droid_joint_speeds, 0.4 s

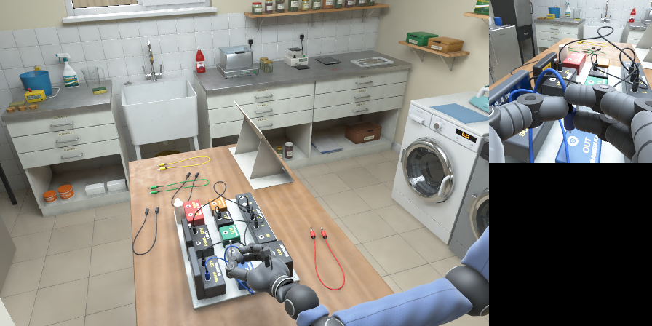R joints 13 6 -1 89 83 -21 80, 717 -637 144, 17 -96 -22, -98 -17 -3, 0, tips 0 -14 158, 15 4 160, -15 14 161. Torso joints 947. Base. Camera 970 71 871, -31 -81 -50, -92 38 -3

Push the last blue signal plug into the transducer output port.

[0.37, -0.36, 0.63, -0.69, -0.02, 0.93, 0.52, 1.00, 0.000, 0.000, 0.000, 0.000, 0.000, 0.000, 0.000, 0.000, 0.000, 0.000, 0.000, 0.000, -0.002]
